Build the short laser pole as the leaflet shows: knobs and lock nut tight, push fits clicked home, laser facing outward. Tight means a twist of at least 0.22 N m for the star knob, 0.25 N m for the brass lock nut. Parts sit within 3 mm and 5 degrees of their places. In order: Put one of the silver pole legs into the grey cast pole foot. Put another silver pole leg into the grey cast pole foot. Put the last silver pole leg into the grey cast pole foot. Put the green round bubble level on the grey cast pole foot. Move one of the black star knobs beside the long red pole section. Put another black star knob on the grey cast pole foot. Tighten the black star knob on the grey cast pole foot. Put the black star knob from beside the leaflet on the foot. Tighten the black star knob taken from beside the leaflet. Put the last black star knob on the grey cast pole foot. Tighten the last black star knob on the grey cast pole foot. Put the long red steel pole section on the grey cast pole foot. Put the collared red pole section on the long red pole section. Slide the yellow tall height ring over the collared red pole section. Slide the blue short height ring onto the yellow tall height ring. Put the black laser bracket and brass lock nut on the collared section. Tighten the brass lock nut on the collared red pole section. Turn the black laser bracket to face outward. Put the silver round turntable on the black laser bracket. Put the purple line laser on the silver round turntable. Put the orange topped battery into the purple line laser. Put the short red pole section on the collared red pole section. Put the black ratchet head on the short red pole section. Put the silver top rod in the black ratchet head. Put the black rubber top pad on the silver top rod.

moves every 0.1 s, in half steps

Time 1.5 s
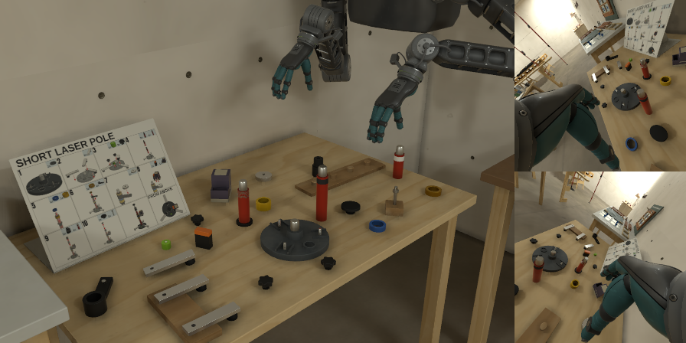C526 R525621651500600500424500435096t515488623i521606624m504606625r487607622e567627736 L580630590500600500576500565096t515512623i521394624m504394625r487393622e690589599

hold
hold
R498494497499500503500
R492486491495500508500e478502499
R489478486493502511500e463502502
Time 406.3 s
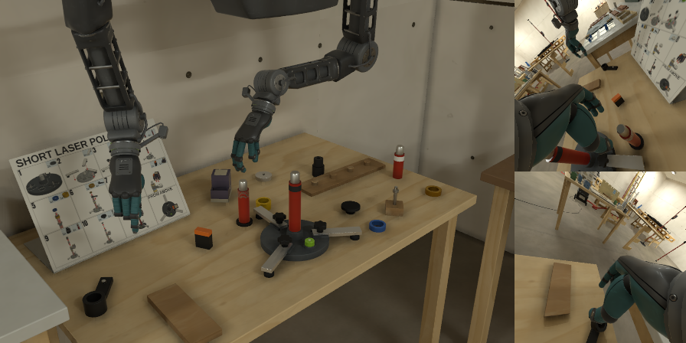C526 R431647511500600500509500400029t515516624i515577626m506543574r490540566e423515508 L488654594500600500554500584054t515488625i524419625m507418626r490460566e572598671

L482542516
L494524509500502500500
hold
hold
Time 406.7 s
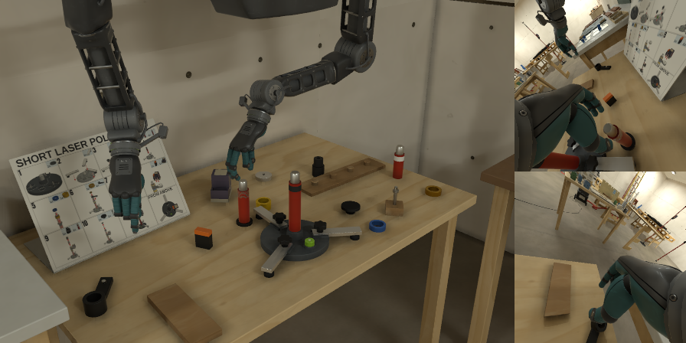C526 R431647511500600500509500400029t515516624i515577626m506543574r490540566e423515508 L486660596500600500557500582054t515488625i524419625m507418626r490460566e571598671

hold
hold
L502510499
L502522499
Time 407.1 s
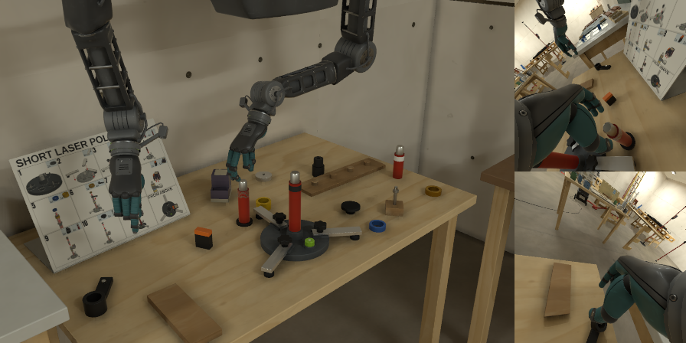C526 R431647511500600500509500400029t515516624i515577626m506543574r490540566e423515508 L486661596500600500557500582054t515488625i524419625m507418626r490460566e571598671

L501532497
L498540497
L499544498
L500544500
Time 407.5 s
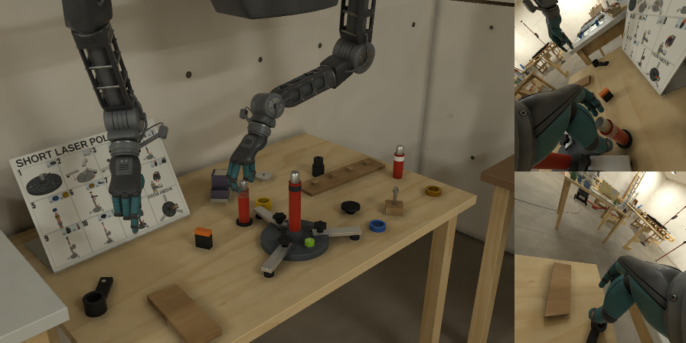C526 R431647511500600500509500400029t515516624i515577626m506543574r490540566e423515508 L486670596500600500557500582054t515488625i524419625m507418626r490460566e570599669

L500542500
L500540500e497502488
L500532500
L500524500
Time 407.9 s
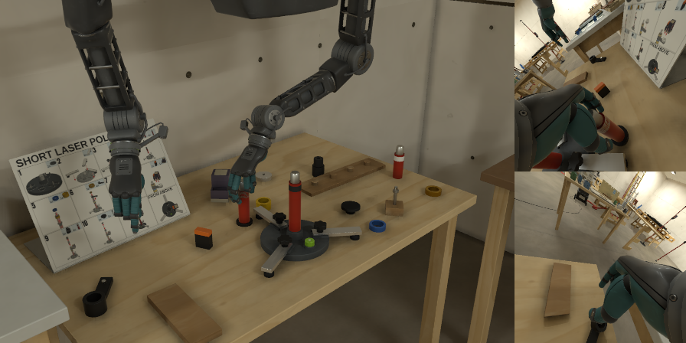C526 R431647511500600500509500400029t515516624i515577626m506543574r490540566e423515508 L486678596500600500557500582054t515488625i524419625m507418626r490460566e569599667

L498512501
hold
hold
Lt500495500i500505500m500506500
L500500500
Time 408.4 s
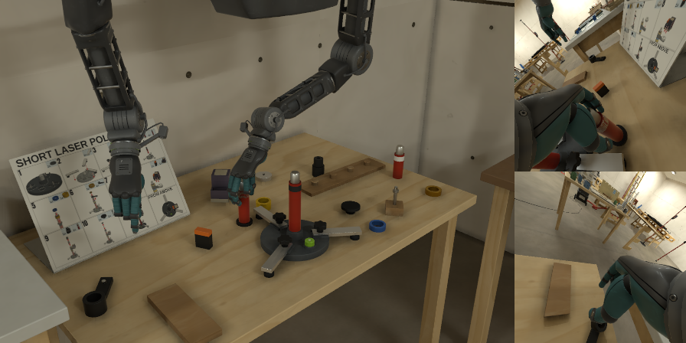C526 R431647511500600500509500400029t515516624i515577626m506543574r490540566e423515508 L486679596500600500557500582049t515485625i524421625m507421626r490460566e568599667

Li500505500m500506500
Lt500496500i500505500m500506500
Lt500496500i500505500m500506500
Lt500496500i500505500m500506500
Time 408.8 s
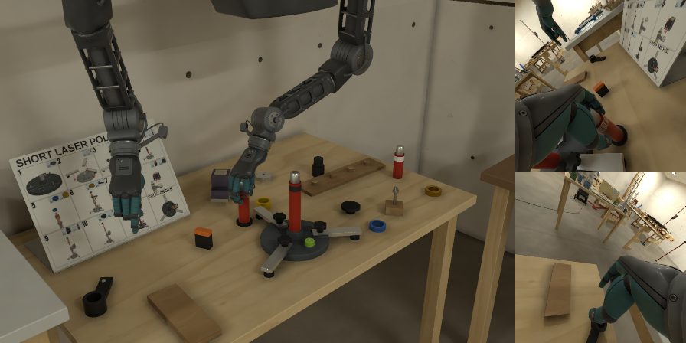C526 R431647511500600500509500400029t515516624i515577626m506543574r490540566e423515508 L486679596500600500557500582037t515481625i524427625m507429626r490460566e568599667

Lt500495500i500505500m500506500
Lt500495500i500505500m500506500
Lt500495500i500505500m500506500
Lt500495500i500505500m500503500
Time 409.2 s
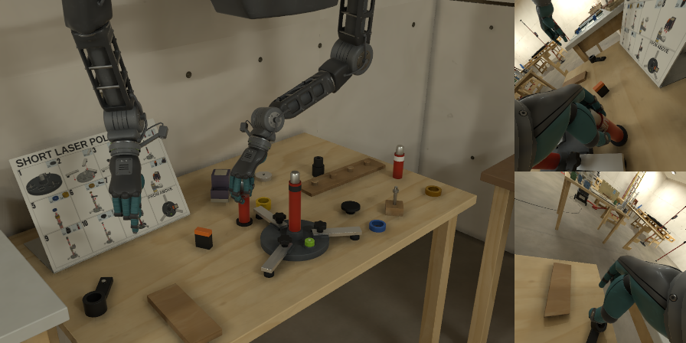C526 R431647511500600500509500400029t515516624i515577626m506543574r490540566e423515508 L486679596500600500557500582027t515476625i524433625m507435626r490460566e568599667

Lt500499500i500505500m500501499
Lt500494498i500502499m500504498
Lt501486496i499505498m499508497r500500498
Lt501483496i499506498m499509497r500500497
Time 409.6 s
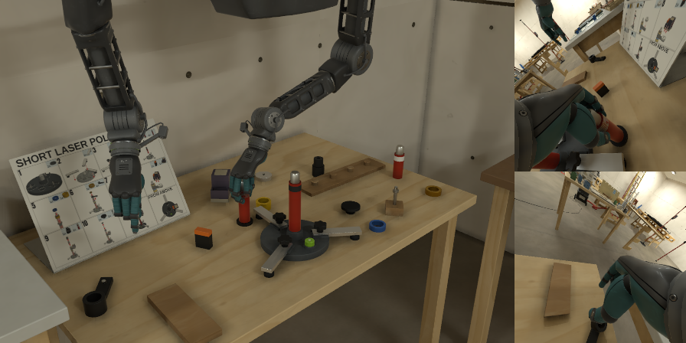C526 R431647511500600500509500400029t515516624i515577626m506543574r490540566e423515508 L486679596500600500557500582025t515475624i524434625m506435626r490460564e568599667

hold
L500496500r500500497
L502480499r500500497
L501458497
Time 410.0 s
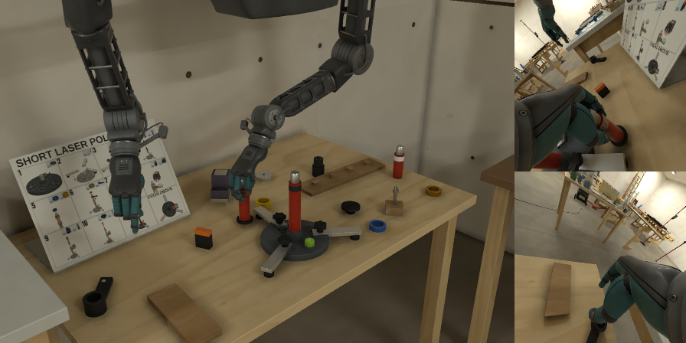C526 R431647511500600500509500400029t515516624i515577626m506543574r490540566e423515508 L486676596500600500557500582025t515475624i524434625m506435626r490459561e569599667

L502436499r500499497
L502420499t501484496i499507498m500509497
L507416496t501482495i498508497m500510496r500499497
L510416494500498500500t502480495i498509498m500511496e518498506
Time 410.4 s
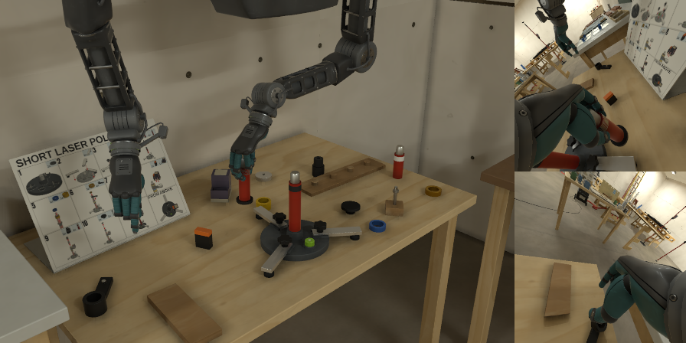C526 R431647511500600500509500400029t515516624i515577626m506543574r490540566e423515508 L487659595500600500557500582024t515475624i524435625m506436626r490458557e571598670

L518418487500496500500t502479494i498509497r500499498
L523420481
L523422481500498500500i499510497r500499499
L523422481500496500500
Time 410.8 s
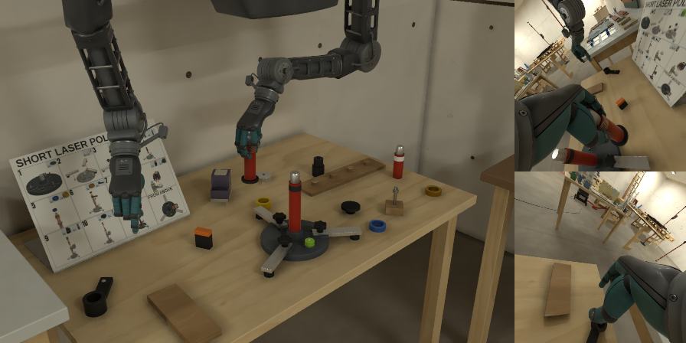C526 R431647511500600500509500400029t515516624i515577626m506543574r490540566e423515508 L492641592500600500555500584024t515474624i524435625m506436626r490457556e575598670

L527422479500494500500
L531426474500494500500
L541438467500492500500
L551452461500490500500
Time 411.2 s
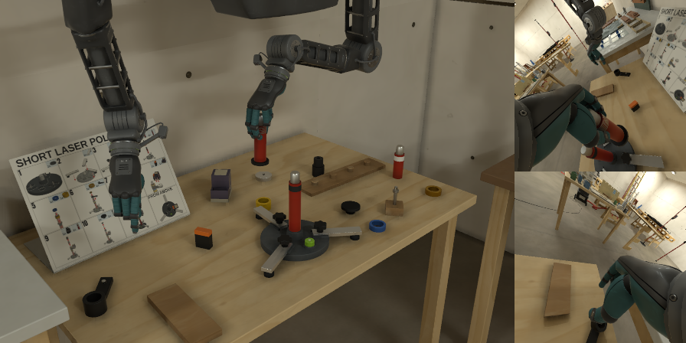C526 R431647511500600500509500400029t515516624i515577626m506543574r490540566e423515508 L500627585499600500550501587024t515474624i524435625m507436626r490457556e575598669

L560468456502488499500e521502477
L565482450502488499500
L568492446499486498500
L563500446499486498500
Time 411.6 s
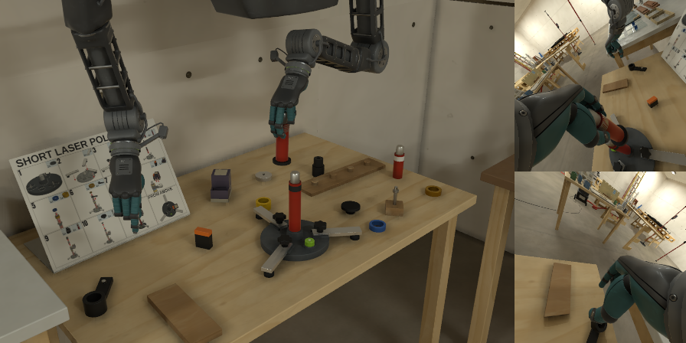C526 R431647511500600500509500400029t515516624i515577626m506543574r490540566e423515508 L514623575500600500541500591024t515474624i524435625m507436626r490457556e580599664

L549506458500490500500
L533508470500492500500
L517506485
hold
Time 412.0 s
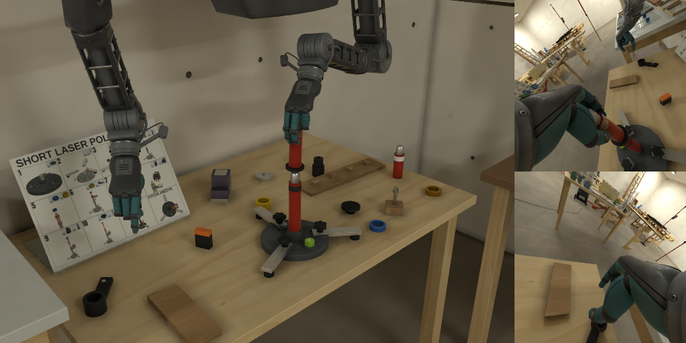C526 R431647511500600500509500400029t515516624i515577626m506543574r490540566e423515508 L520625569500600500537500593024t515474624i524435625m507436626r490457556e582599662

hold
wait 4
L501502502
L501508502
L500510500
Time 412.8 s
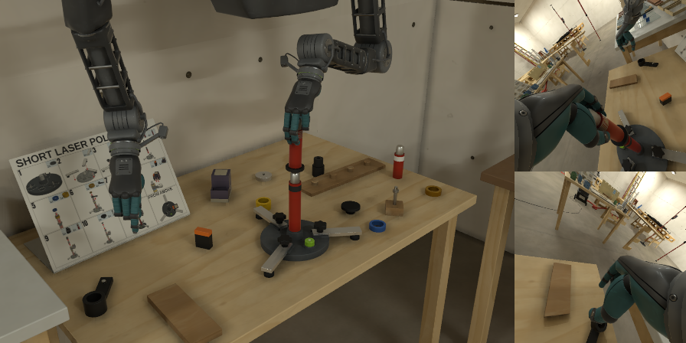C526 R431647511500600500509500400029t515516624i515577626m506543574r490540566e423515508 L520625569500600500537500593024t515474624i524435625m507436626r490457556e582598662

L500508500
L500508500
L500508500
L500506500
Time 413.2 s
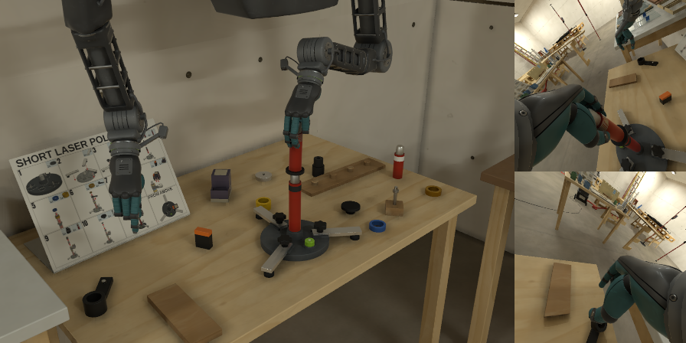C526 R431647511500600500509500400029t515516624i515577626m506543574r490540566e423515508 L520627569500600500537500593024t515474624i524435625m507436626r490457556e583598662

L500506500
L501508502
L500508500
L500508500
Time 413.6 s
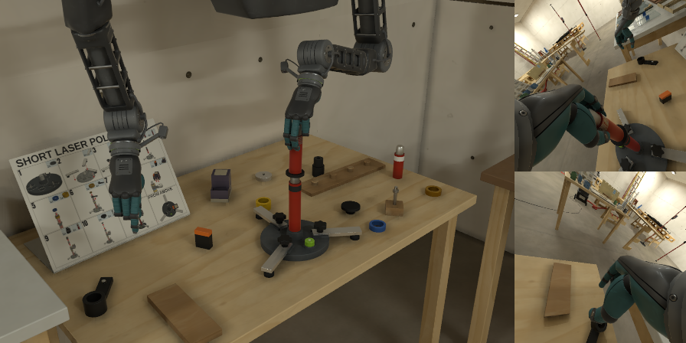C526 R431647511500600500509500400029t515516624i515577626m506543574r490540566e423515508 L520629569500600500537500593024t515474624i524435625m507436626r490457556e583598663

L500506500
L500506500
L500508500
L500508500
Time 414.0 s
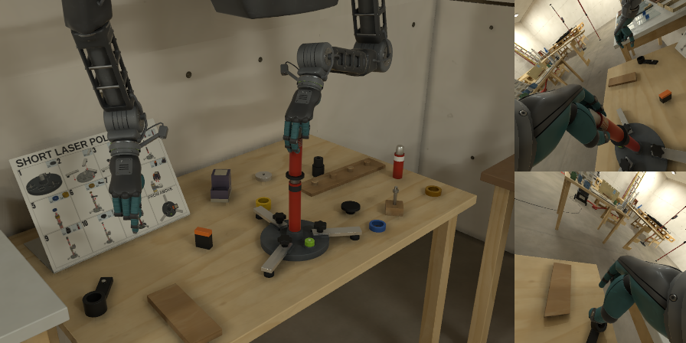C526 R431647511500600500509500400029t515516624i515577626m506543574r490540566e423515508 L520631569500600500537500593024t515474624i524435625m507436626r490457556e583598663

L501508502
L500508500
L500508500
L500506500
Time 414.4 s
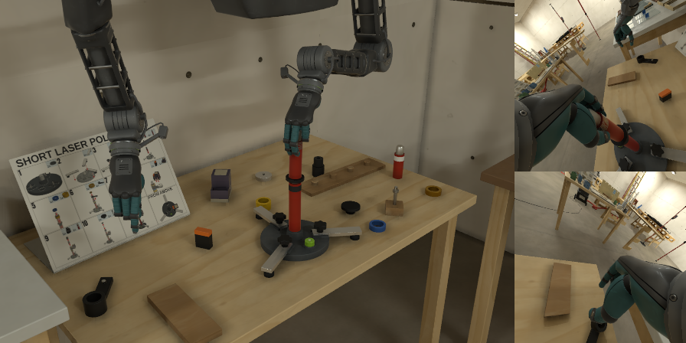C526 R431647511500600500509500400029t515516624i515577626m506543574r490540566e423515508 L520632569500600500537500593024t515474624i524435625m507436626r490457556e583598664

L501506502
L500508500
L500508500
L501508502
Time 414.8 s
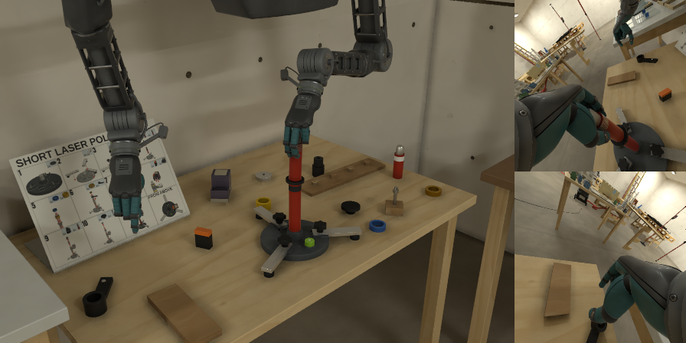C526 R431647511500600500509500400029t515516624i515577626m506543574r490540566e423515508 L520634569500600500537500593024t515474624i524435625m507436626r490457556e583598664

L501510502
L501510502
L502510503
hold
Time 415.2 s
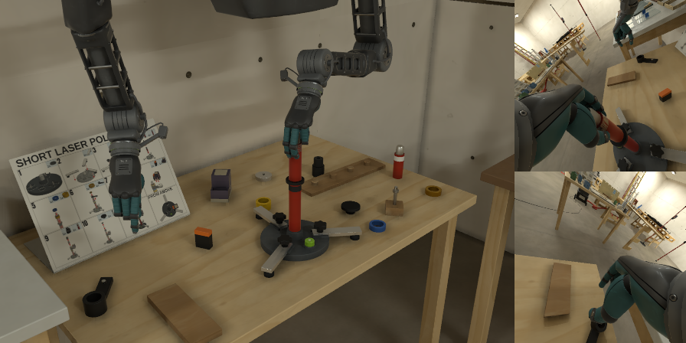C526 R431647511500600500509500400029t515516624i515577626m506543574r490540566e423515508 L520634569500600500537500593024t515474624i524435625m507436626r490457556e583598664

hold
hold
L503508501
L503506501
L501504502
hold
L502502503
hold
L503500501
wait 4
L503498501
L503496501
hold
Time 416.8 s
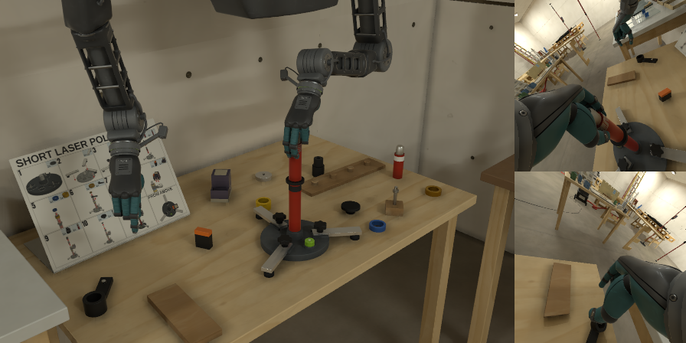C526 R431647511500600500509500400029t515516624i515577626m506543574r490540566e423515508 L520634569500600500537500593024t515474624i524434625m507435626r490457556e583598664

L503496501
hold
L501500502
L503500501
hold
Lt501481494m499512495
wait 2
Lt500484496i498509498m500510496
Lt500494499i499503499m500504499
Lt500501500i500499500m500499500
Lt500503500i500497500m500497500
Lt500505500i500496500m500496500
Lt500515500i500485500m500483499r500502504
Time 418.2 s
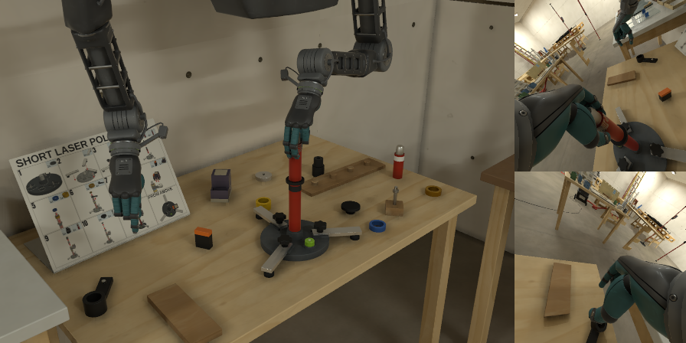C526 R431647511500600500509500400029t515516624i515577626m506543574r490540566e423515508 L520634569500600500537500593031t515477624i524430625m506432626r490457556e583598664

Lt500514500i500482499m500482499r500503506
Li500488500m500488499r500502508
Li500497500
Lr500500504
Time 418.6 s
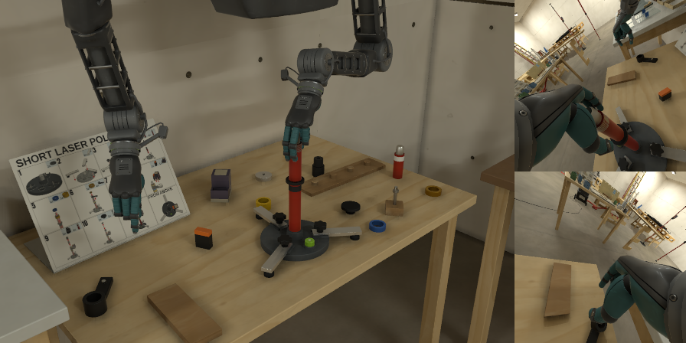C526 R431647511500600500509500400029t515516624i515577626m506543574r490540566e423515508 L520634569500600500537500593060t515490624i524415625m506415625r490460564e583598664

hold
hold
hold
L498480501
L490460504
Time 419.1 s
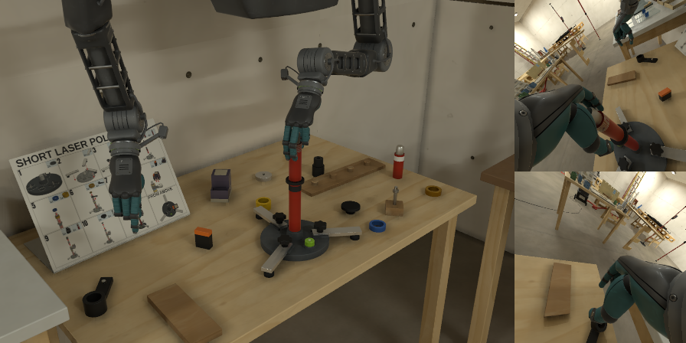C526 R431647511500600500509500400029t515516624i515577626m506543574r490540566e423515508 L520632569500600500537500593061t515491624i524416625m506415625r490460566e583598664

L469456510
L447466521
L434484530
L428506535501498502500
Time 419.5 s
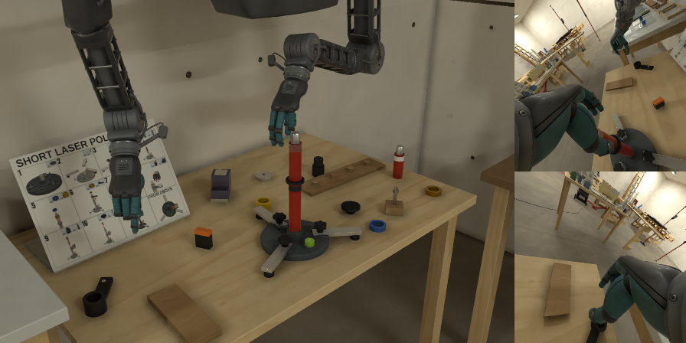C526 R431647511500600500509500400029t515516624i515577626m506543574r490540566e423515508 L510625574500600500537500593061t515491624i524416625m506415625r490460566e576599664

L437528542501492506500
L452542548500488512500
L470554554502484515500
L483562553503480517500
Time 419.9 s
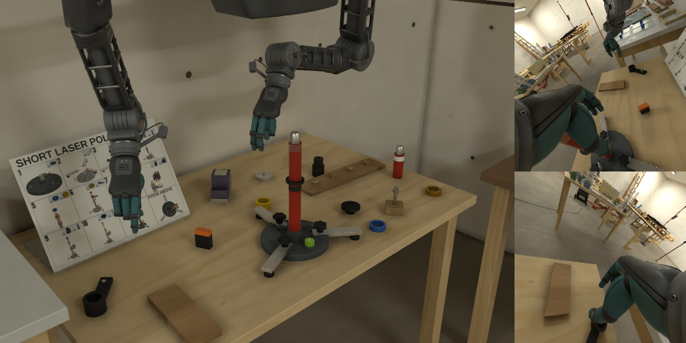C526 R431647511500600500509500400029t515516624i515577626m506543574r490540566e423515508 L499634584492600501528501596061t515491624i524416625m506415625r490460566e570597674

L489566554504478518500e510480557
L494566555504478518500
L499564555503478520500
L503562554499476522500
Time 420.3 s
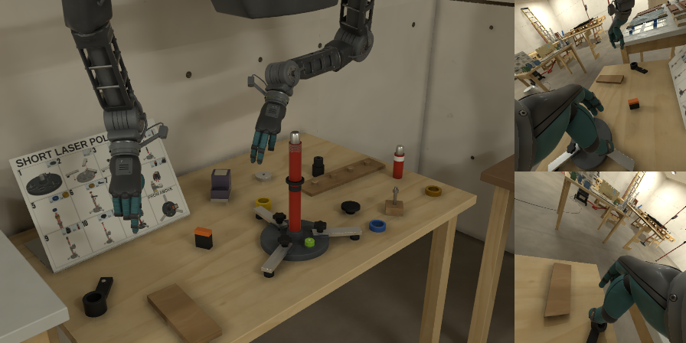C526 R431647511500600500509500400029t515516624i515577626m506543574r490540566e423515508 L497648595478598501512501599061t515491624i524416625m506415625r490460566e572592686

L508560554498476523500
L511556552498476523500
L513554551499476524500
L511554552499476524500
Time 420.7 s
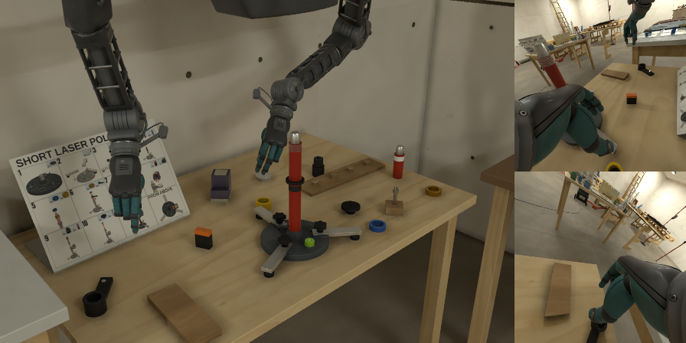C526 R431647511500600500509500400029t515516624i515577626m506543574r490540566e423515508 L498660607461592495493503600061t515491624i524416625m506415625r490460566e572585698

L510560550500478523500
L510564546500480523500
L509570530498482520500
L504574521498488513500
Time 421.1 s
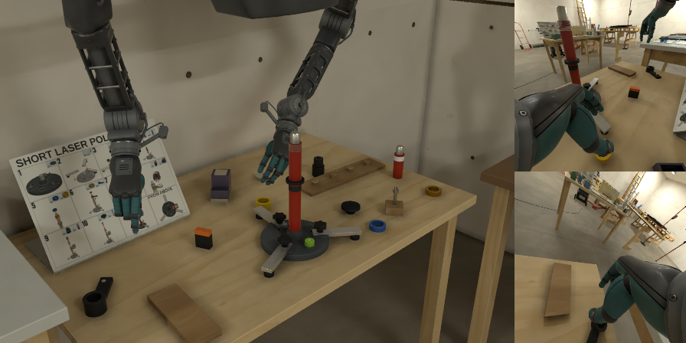C526 R431648511500600500509500400029t515516624i515577626m506543574r490540566e423515508 L500674616448584487478501597061t515491624i524416625m506415625r490460566e558579706

L499564517501492509500
L501548509500494504500
L504526502
L502508499
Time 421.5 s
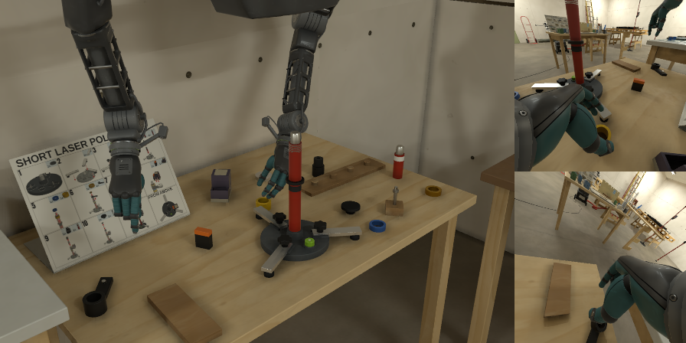C526 R431647511500600500509500400029t515516624i515577626m506543574r490540566e423515508 L500684618445582485473500596061t515491624i524416625m506415625r490460566e539576702

L503502501500500500500
hold
hold
hold
Lt500501500i499498500m500503499
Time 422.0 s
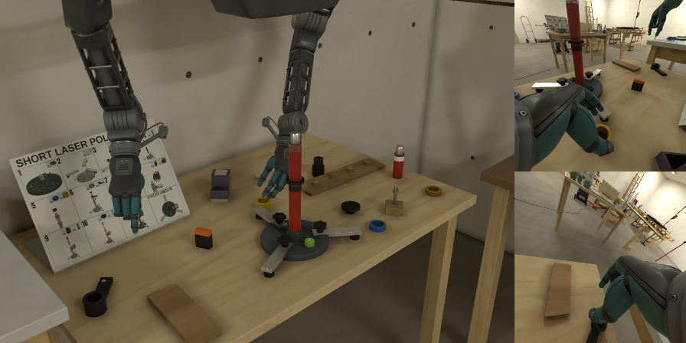C526 R431647511500600500509500400029t515516624i515577626m506543574r490540566e423515508 L500685618444582485473500596061t515491624i524416625m506415625r490460566e539576702

Lt500507501i497491501m499519492
Lt500515500i494484500m499535474
Lt500518499i494483498m500534458
Lt500514498i494489497m502520464
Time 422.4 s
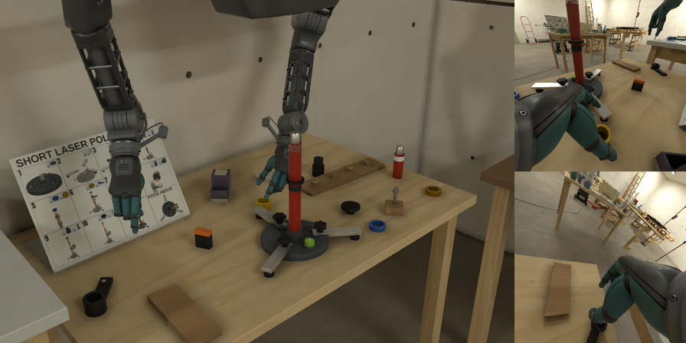C526 R431647511500600500509500400029t515516624i515577626m506543574r490540566e423515508 L500685618445582485473500596065t515505625i519400625m505451598r490460566e539576702

hold
Lm500502493
Lm500500495
hold
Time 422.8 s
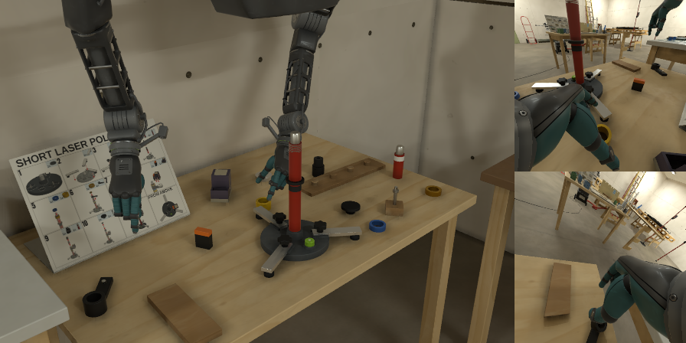C526 R431647511500600500509500400029t515516624i515577626m506543574r490540566e423515508 L500685618445582485473500596072t515512623i515395623m506457577r490460566e539576702

hold
Lm500500499
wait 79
Lt500499501i500502501
L499504498t500488502i500519502
L499510498i500518502
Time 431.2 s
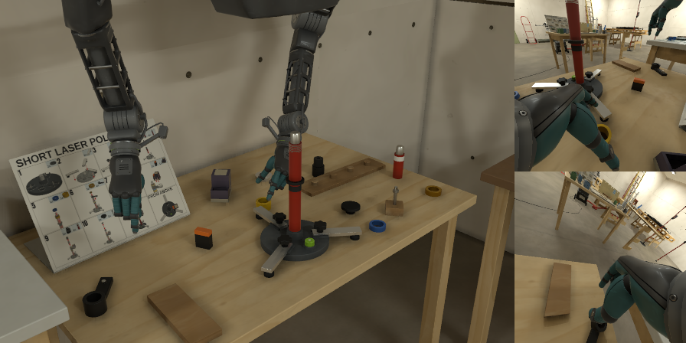C526 R431647511500600500509500400029t515516624i515577626m506543574r490540566e423515508 L500685618445582485473500596067t515510623i515400625m506457574r490460566e539576701

L501516497t500487501i500513500
L501518497t500492500
L502520499i500504500
L501518497t500496498
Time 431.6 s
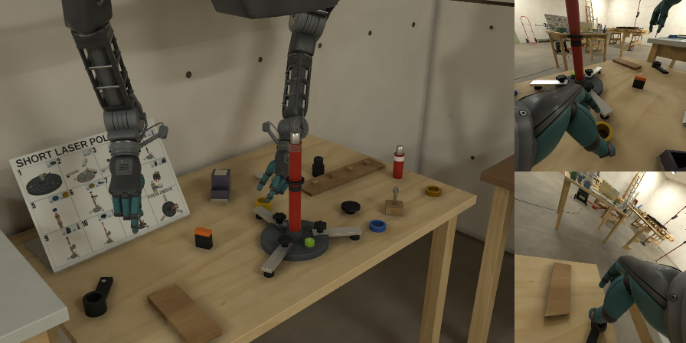C526 R431647511500600500509500400029t515516624i515577626m506543574r490540566e423515508 L500689618445582484473500596046t515496625i515414625m506457574r490460566e537578698

L500520500t500501500i500504500
L503520501t500493500i500510499m500500498r500500499
L502520499t500497500i500503500m501500500r500500501
L502520499t500488500i500507500m500500498r500500499
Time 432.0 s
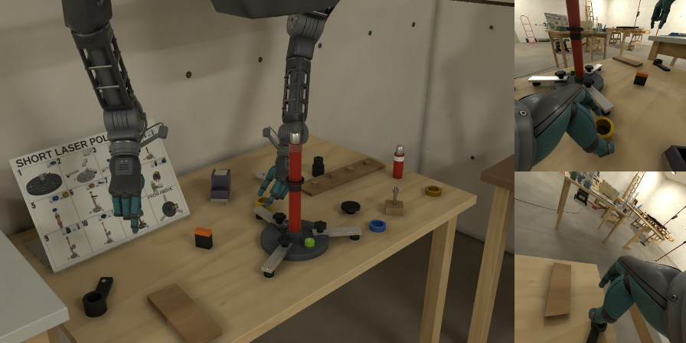C526 R431647511500600500509500400029t515516624i515577626m506543574r490540566e423515508 L500693617445582485473500596037t515491625i515422625m506457573r490460565e535580695

L500516500t500499500i500494501m500500501r500500501
L498510501i500494500
L500504500
hold
